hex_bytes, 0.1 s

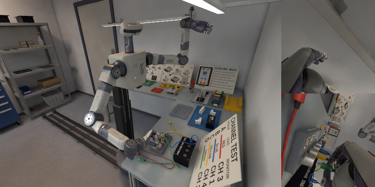R 97 636 622, 95 33 2, 0 -7 100, 2, tips 19 34 106, 18 57 108, 6 45 63, -10 44 56, -22 42 50. L 419 0 1016, -27 14 -95, -96 -16 25, 96, tips 15 12 123, 21 -106 124, 4 -106 125, -13 -107 122, -28 -104 102. Base. Camera 722, -2 43 90, 100 6 0

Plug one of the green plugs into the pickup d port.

81E7FE80C8067FD7EDFFF800800800800800800800800800800800800800800800800800800800800800000800800800800800800800800800800800800800800800800800800
